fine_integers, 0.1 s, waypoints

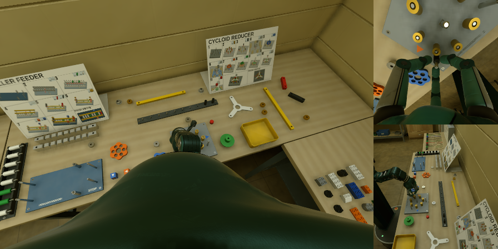R 361 -6 60, 1 0 -100, -94 -35 -1, 20, tips 0 -18 152, 17 10 152, -16 9 153. Base. Camera 95 -5 792, 48 -4 -88, -8 -100 0
36065,-558,5993,-25829,17859,-161,2044,0,-1813,15198,1662,960,15226,-1580,912,15264,0,0,0

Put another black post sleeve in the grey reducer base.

36308,-579,8357,-25834,17870,-102,2057,0,-1875,15200,1634,949,15225,-1645,955,15266,6,1,3
